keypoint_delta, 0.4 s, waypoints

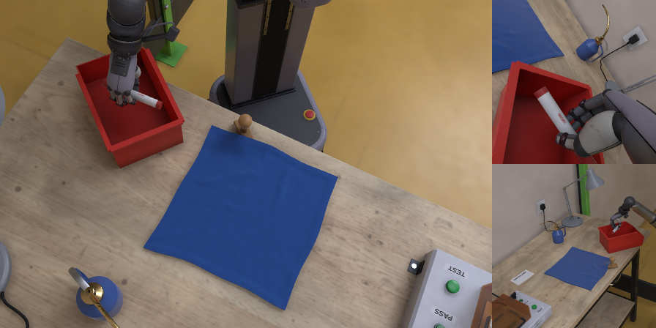R -182 920 535, 2 100 9, -27 10 -96, 12, tips 13 25 105, 18 50 105, 3 49 105, -11 47 103. Camera 1054, 6 92 38, 100 -6 0

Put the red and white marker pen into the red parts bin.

R501584506497500491504498514t500512496i499494499m500497499r500497499
